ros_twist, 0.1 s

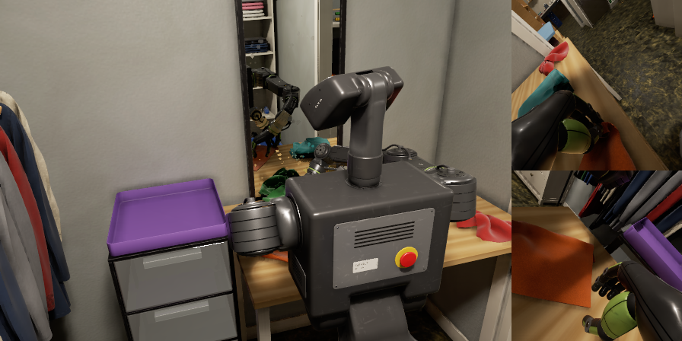R 551 -50 881, -2 6 -100, -35 93 7, 39, tips 15 20 124, 21 74 125, 4 74 125, -13 75 122, -27 77 110. L 296 -191 829, 0 0 -100, 8 100 0, 0, tips 18 -53 119, 21 -64 128, 4 -45 121, -13 -48 122, -28 -51 109. Base. Camera -616 335 1580, 90 -17 -40, -21 -98 -6

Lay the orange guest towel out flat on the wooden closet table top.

right_twist: {linear: {x: -0.020, y: 0.058, z: -0.095}, angular: {x: -0.03, y: -0.01, z: 0.30}}
right_gripper: {position: 0.039}
right_thumb: {thumb_x: 0.000, thumb_y: 0.000, thumb_z: 0.000}
right_index: {index_x: 0.000, index_y: 0.000, index_z: 0.000}
right_middle: {middle_x: 0.000, middle_y: 0.000, middle_z: 0.000}
right_ring: {ring_x: 0.000, ring_y: 0.000, ring_z: 0.000}
right_little: {little_x: 0.000, little_y: 0.000, little_z: 0.000}
left_twist: {linear: {x: 0.000, y: 0.000, z: 0.000}, angular: {x: 0.00, y: 0.00, z: 0.00}}
left_gripper: {position: 0.000}
left_thumb: {thumb_x: 0.000, thumb_y: 0.000, thumb_z: 0.000}
left_index: {index_x: 0.000, index_y: 0.000, index_z: 0.000}
left_middle: {middle_x: 0.000, middle_y: 0.000, middle_z: 0.000}
left_ring: {ring_x: 0.000, ring_y: 0.000, ring_z: 0.000}
left_little: {little_x: 0.000, little_y: 0.000, little_z: 0.000}
cmd_vel: {linear: {x: 0.000, y: 0.000}, angular: {z: 0.00}}
